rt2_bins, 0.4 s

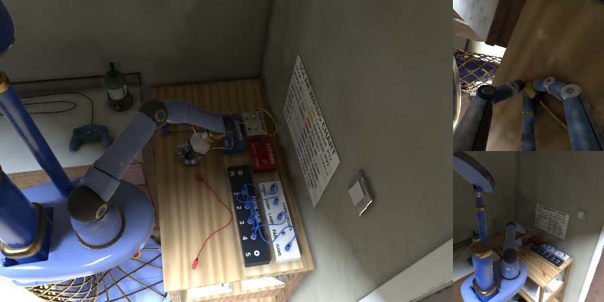R 353 328 798, -69 2 -72, 72 -2 -69, 18, tips 0 -15 147, 16 8 146, -17 9 146. Base. Camera 350 -536 2098, 12 55 -83, 99 -15 4

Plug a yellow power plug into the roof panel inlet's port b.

0 128 128 129 128 128 128 255 128 140 121 113 119 119 144 118 119 128 128 128
